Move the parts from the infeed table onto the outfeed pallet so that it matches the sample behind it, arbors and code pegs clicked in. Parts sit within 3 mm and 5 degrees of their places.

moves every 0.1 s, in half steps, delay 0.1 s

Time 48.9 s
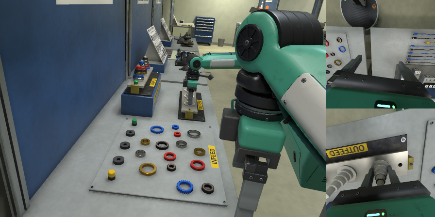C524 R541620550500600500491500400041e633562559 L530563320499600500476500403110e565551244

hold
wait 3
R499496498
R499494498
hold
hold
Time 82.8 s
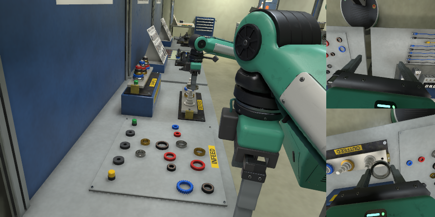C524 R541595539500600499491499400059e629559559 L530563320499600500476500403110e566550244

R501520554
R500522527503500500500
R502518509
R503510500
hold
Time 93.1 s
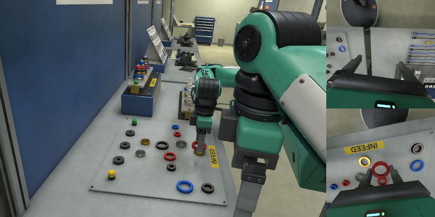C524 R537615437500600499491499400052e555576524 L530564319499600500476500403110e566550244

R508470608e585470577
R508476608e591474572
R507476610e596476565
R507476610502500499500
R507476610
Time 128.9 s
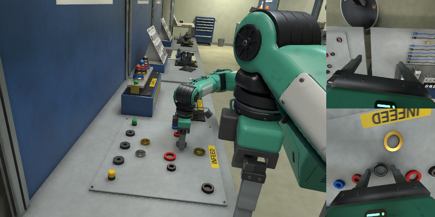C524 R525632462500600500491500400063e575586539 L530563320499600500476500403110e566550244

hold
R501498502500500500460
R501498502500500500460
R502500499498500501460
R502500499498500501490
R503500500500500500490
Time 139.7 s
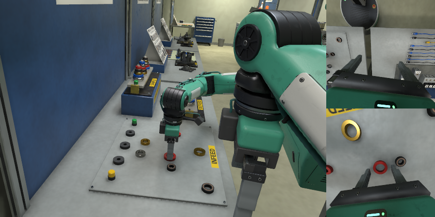C524 R512628439500600500491500400062e555585520 L530563320499600500476500403110e566550244

hold
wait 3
R504498505
hold
hold
hold
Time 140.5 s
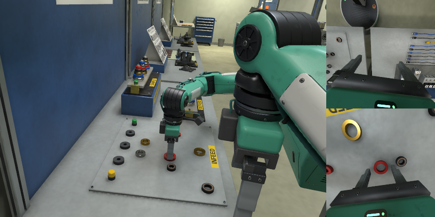C524 R512628439500600500491500400062e555585521 L530563320499600500476500403110e566550244

R503510500
R504518502
R502518503
R501512502
hold
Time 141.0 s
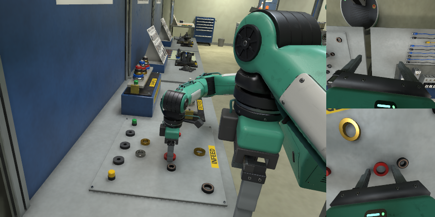C524 R512632439500600500491500400062e556587521 L530563320499600500476500403110e566550244

hold
R504500502500500500460
R504500502500500500460
R501500502500500500460
R501498502500500500460
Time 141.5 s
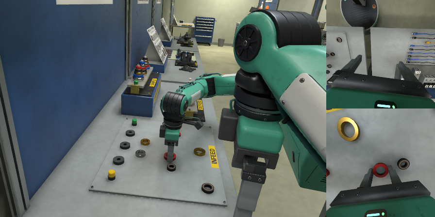C524 R512633439500600500491500400045e556587521 L530563320499600500476500403110e566550244

R503498500500500500490
R503498500498500501490
R501498502498500501490
hold
hold
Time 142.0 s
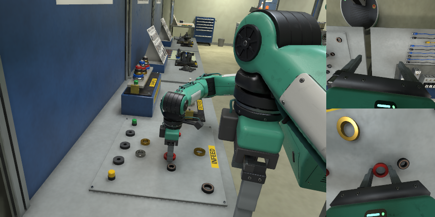C524 R512632439500600500491499400045e556587521 L530563320499600500476500403110e566550244

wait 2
R503484500
R502464503
R505436514
R508418531
R514422559
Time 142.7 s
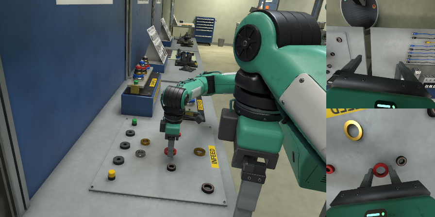C524 R512625440500600499491499400045e555584522 L530564320499600500476500403110e566550244

R521438584502500499500e543444561
R524456599e561434575
R526466605e574456572
R527472607e581476565
R526474608
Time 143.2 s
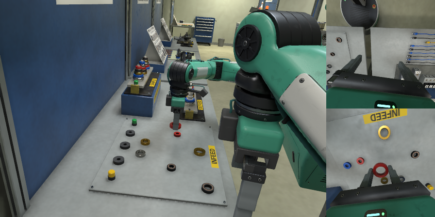C524 R517609463500600500491500400045e569571538 L530564320499600500476500403110e566550244

R526474608
R526474608
R527474607
R526474608
R524474606
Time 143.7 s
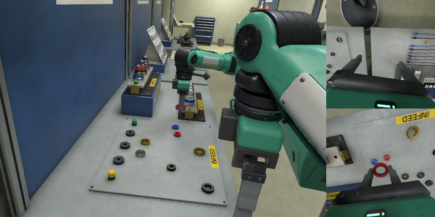C524 R524602492500600499491499400045e593566552 L530563320499600500476500403110e566550244

R524474606
R526476608
R527480610e571482515
R528484608e566482511
R526488608
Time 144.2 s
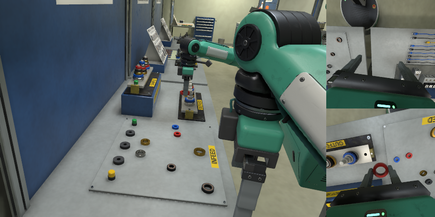C524 R530597519500600499491499400045e614562558 L530563320499600500476500403110e566550244

R526492608
R526494608
R526496608
R526498608
R527502607
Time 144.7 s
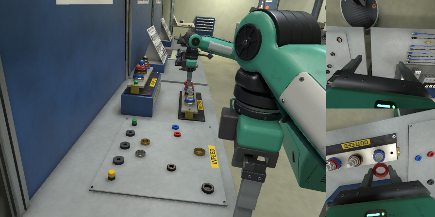C524 R537594549500600499491499400045e628560559 L530563320499600500476500403110e566550244

R525504601
R520512580
R513520555
R508520527
R503516508
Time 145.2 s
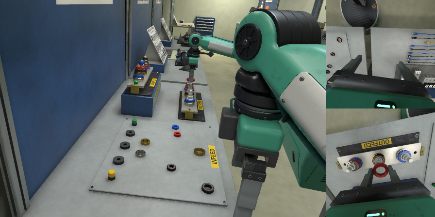C524 R544598576500600499491499400045e633560559 L530563320499600500476500403110e566550244

R503508500
R502502499
hold
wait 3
R502496496
R501496494
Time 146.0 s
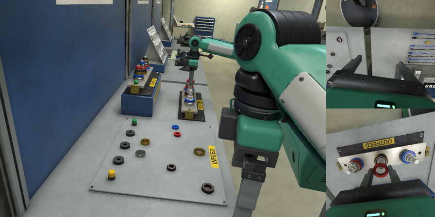C524 R544600578500600500491500400045e634560559 L530563320499600500476500403110e566550244

hold
hold
hold
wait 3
R502510499
R504524499
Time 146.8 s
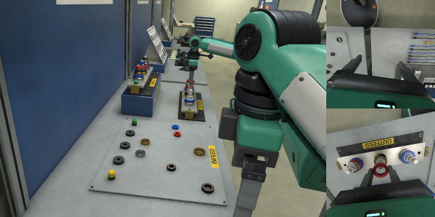C524 R544600577500600500491500400045e634560559 L530563320499600500476500403110e566550244

R504538499
R504546499
R504540499e498500501
R502528499e500498500
R502520499e496500501
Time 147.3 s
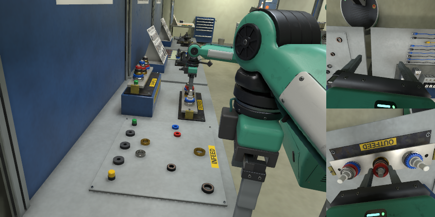C524 R544611577500600500491500400045e635561559 L530563320499600500476500403110e566550244

R502516499
R502508499
hold
hold
R502498499
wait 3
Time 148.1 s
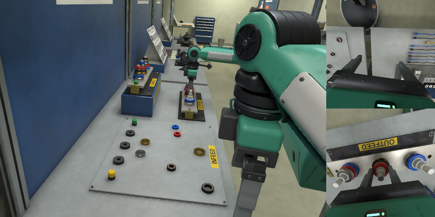C524 R544613577500600500491500400045e635561559 L530563320499600500476500403110e566550244

R502498499500500500514
hold
hold
hold
R502492499
R502480499
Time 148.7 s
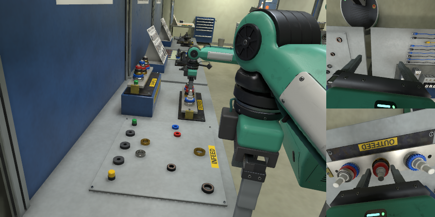C524 R544613577500600500491500400059e635561559 L530563320499600500476500403110e566550244

R500462497
R500438497
R500428487
R501438462
R501458432
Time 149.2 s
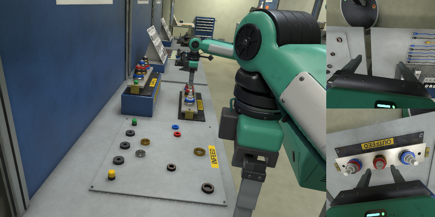C524 R544600575499600500491500400059e634560559 L530563320499600500476500403110e566550244

R501478407
R500492393500500500504
R498498387
R500500386
R500504386
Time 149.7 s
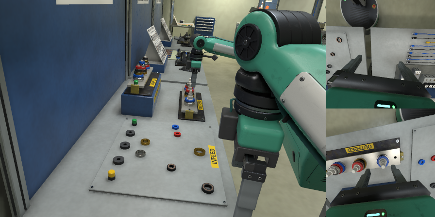C524 R543596552499600500491500400063e634559559 L530563320499600500476500403110e566550244

R501510387e468502501
R500514386e460502500
R501516387
R499520388
R499524388
